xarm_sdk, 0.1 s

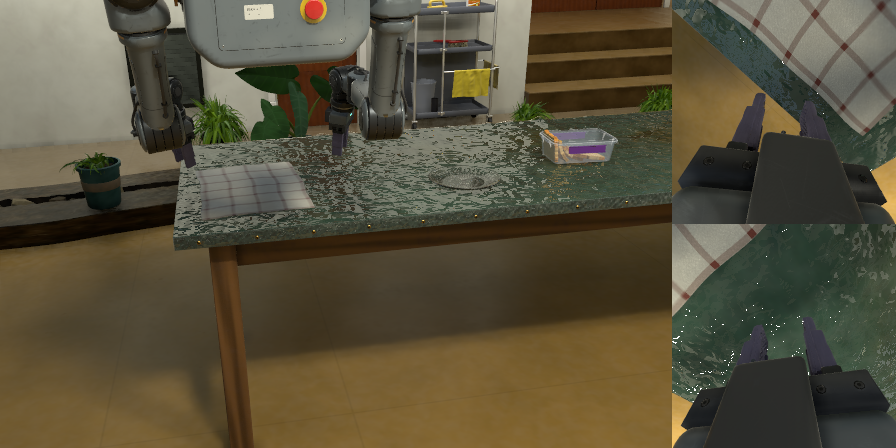R 544 -248 115, 23 3 -97, 85 -49 19, 44. L 557 189 116, 20 -14 -97, -87 -48 -12, 44. Base. Camera -1303 193 679, 90 -21 -39, -23 -97 -3
right.set_servo_cartesian([544.4, -248.4, 115.0, 169.2, -8.1, 61.6])
right.set_gripper_position(402)
left.set_servo_cartesian([557.4, 189.4, 116.4, -173.1, -12.4, -62.8])
left.set_gripper_position(394)
base.move(0.0, 0.0, 0.0)

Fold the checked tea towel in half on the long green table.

right.set_servo_cartesian([559.5, -209.3, 110.1, 172.2, -5.5, 69.6])
left.set_servo_cartesian([568.5, 172.3, 112.0, -174.9, -10.8, -70.7])
base.move(0.0, -0.3, 0.0)
